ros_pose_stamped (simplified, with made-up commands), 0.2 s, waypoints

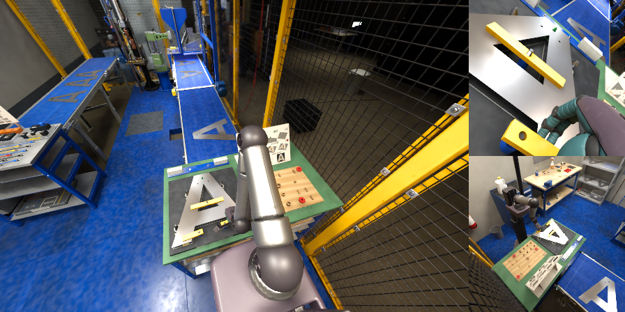R 344 53 82, -5 2 -100, 100 4 -5, 20, tips 14 29 124, 23 64 125, 6 64 125, -10 43 56, -22 42 51. Base. Camera 20 130 946, 66 -20 -72, -29 -96 0
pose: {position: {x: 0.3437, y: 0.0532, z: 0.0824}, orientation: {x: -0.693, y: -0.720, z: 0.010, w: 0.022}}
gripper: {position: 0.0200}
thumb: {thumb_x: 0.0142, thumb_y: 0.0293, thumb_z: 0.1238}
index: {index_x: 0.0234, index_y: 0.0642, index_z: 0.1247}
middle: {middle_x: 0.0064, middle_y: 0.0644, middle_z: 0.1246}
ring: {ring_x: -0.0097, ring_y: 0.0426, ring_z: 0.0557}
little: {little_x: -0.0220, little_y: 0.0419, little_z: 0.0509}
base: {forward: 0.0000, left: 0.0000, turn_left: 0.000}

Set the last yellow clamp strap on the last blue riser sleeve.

pose: {position: {x: 0.3434, y: 0.0530, z: 0.0721}, orientation: {x: -0.693, y: -0.721, z: 0.011, w: 0.022}}
gripper: {position: 0.0051}
thumb: {thumb_x: 0.0178, thumb_y: 0.0586, thumb_z: 0.1126}
index: {index_x: 0.0214, index_y: 0.0494, index_z: 0.1197}
middle: {middle_x: 0.0055, middle_y: 0.0488, middle_z: 0.1177}
ring: {ring_x: -0.0099, ring_y: 0.0420, ring_z: 0.0563}
little: {little_x: -0.0215, little_y: 0.0415, little_z: 0.0512}
